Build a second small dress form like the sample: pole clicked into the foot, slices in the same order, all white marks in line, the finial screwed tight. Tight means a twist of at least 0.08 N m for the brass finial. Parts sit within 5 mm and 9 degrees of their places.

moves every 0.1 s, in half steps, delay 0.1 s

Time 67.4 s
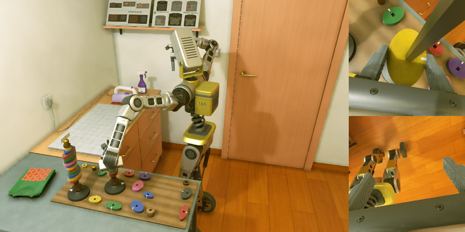C528 R504660746500600499543500590110e570625765 L413725537480574564596501529058e446642557

hold
hold
hold
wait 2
L508490481497498498500
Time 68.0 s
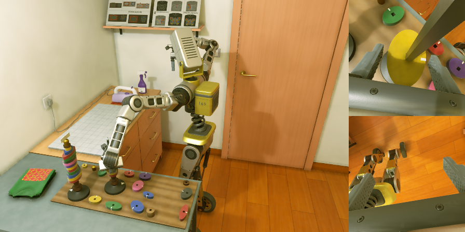C528 R504660746500600499543500590110e570625765 L413725537480574564596501529072e446642557

L518486462493496496500
L535506444483492493500
L550534432473488490500
L561554433466484487500
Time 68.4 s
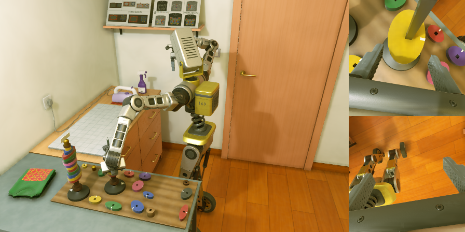C528 R504660746500600499543500590110e570625765 L419726528480581556594500534072e447642556

L568564437461482484500
L576562440458480480500
L578556439458480477500
L576544440459478475500
